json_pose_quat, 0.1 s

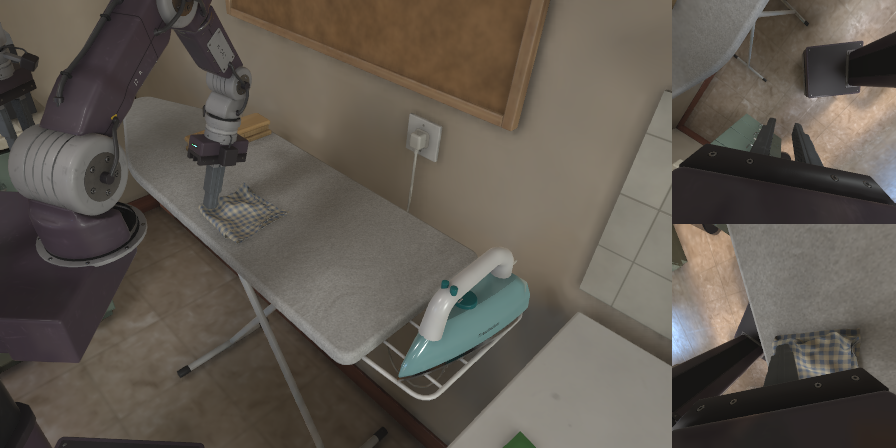R 389 -258 906, -21 21 -95, 68 -67 -30, 0. L 414 117 1021, 0 0 -100, -95 33 0, 30. Camera -498 -547 1554, 79 2 -62, 4 -100 2
{"right": {"position": [0.389, -0.258, 0.906], "rotation": [0.141, -0.911, -0.383, 0.056], "gripper": 0.000}, "left": {"position": [0.414, 0.117, 1.021], "rotation": [0.002, 0.581, -0.814, 0.001], "gripper": 0.030}}

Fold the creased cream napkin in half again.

{"right": {"position": [0.388, -0.277, 0.928], "rotation": [0.160, -0.881, -0.444, 0.018], "gripper": 0.011}, "left": {"position": [0.414, 0.118, 1.021], "rotation": [0.001, 0.581, -0.814, 0.002]}}
